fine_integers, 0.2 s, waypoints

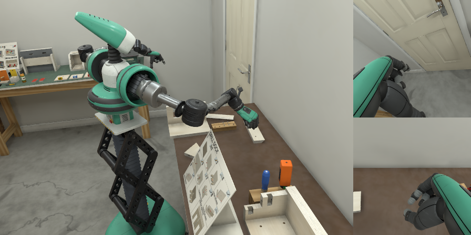R 505 -458 172, 17 6 -98, 37 -93 1, 2, tips 15 34 123, 16 58 124, 6 43 73, -10 40 65, -21 39 59. L 448 355 338, 17 2 -98, -98 -9 -18, 71, tips 15 12 123, 15 -104 124, 7 -44 74, -10 -40 66, -21 -39 59. Base. Camera -518 -1338 971, 47 74 -48, 82 -57 -8
50486,-45770,17221,-30462,-5846,-2842,215,1524,3358,12308,1613,5830,12392,635,4317,7347,-966,4018,6489,-2092,3899,5851,44766,35495,33836,-22238,20234,-1790,7108,1540,1235,12265,1541,-10382,12437,655,-4364,7377,-1004,-3984,6593,-2131,-3905,5916,0,0,0

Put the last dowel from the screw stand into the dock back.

52837,-41106,15893,-30561,-5578,-2962,891,1431,2957,12424,1482,6400,12501,630,4283,7415,-975,4022,6585,-2063,3859,5924,44769,35512,33812,-22242,20242,-1799,7093,1533,1244,12261,1543,-10549,12364,656,-4396,7311,-1009,-3990,6546,-2102,-3907,5915,6,-17,2
